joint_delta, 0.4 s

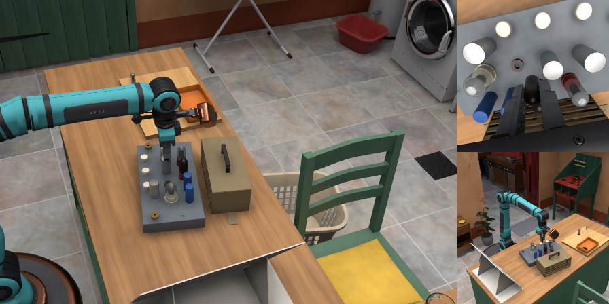R joints 15 -1 94 0 86 10, 629 -156 166, 1 0 -100, 43 90 0, 17. Base. Camera -6 -1228 1312, 47 57 -67, 80 -60 5

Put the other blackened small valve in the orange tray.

R376523472495453562492 B500500500
